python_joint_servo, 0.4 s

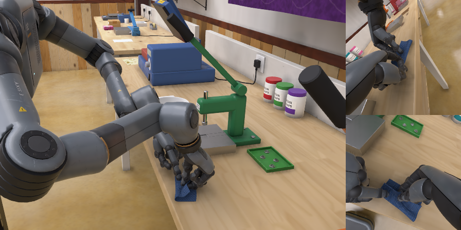R joints 16 60 -39 117 48 -68 60, 489 -214 21, -33 24 -91, 93 -8 -35, 0, tips 16 41 125, 24 55 126, 6 52 126, -14 43 56. L joints 50 35 -84 105 31 -35 32, 461 -111 5, 5 -11 -99, -42 90 -12, 0, tips 35 -77 94, 30 -111 121, 6 -40 65, -13 -37 60. Torso joints 768. Camera 257 -935 524, 24 89 -38, 97 -26 0
right.servo_j([0.280, 1.052, -0.684, 2.047, 0.832, -1.182, 1.050])
right.gripper.move(0.000)
right.move_thumb(0.016, 0.041, 0.125)
right.move_index(0.024, 0.055, 0.126)
right.move_middle(0.006, 0.052, 0.126)
right.move_ring(-0.014, 0.043, 0.056)
left.servo_j([0.876, 0.611, -1.465, 1.826, 0.541, -0.611, 0.566])
left.gripper.move(0.000)
left.move_thumb(0.035, -0.077, 0.094)
left.move_index(0.030, -0.111, 0.121)
left.move_middle(0.006, -0.040, 0.065)
left.move_ring(-0.013, -0.037, 0.060)
torso.move(0.768)

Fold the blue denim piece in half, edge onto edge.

right.servo_j([0.275, 1.025, -0.747, 2.086, 0.560, -1.231, 1.190])
right.gripper.move(0.022)
right.move_thumb(0.016, 0.025, 0.124)
right.move_index(0.025, 0.069, 0.126)
right.move_middle(0.006, 0.068, 0.124)
right.move_ring(-0.014, 0.039, 0.064)
left.servo_j([0.881, 0.603, -1.470, 1.816, 0.549, -0.618, 0.564])
left.move_thumb(0.035, -0.077, 0.095)
left.move_index(0.029, -0.109, 0.121)
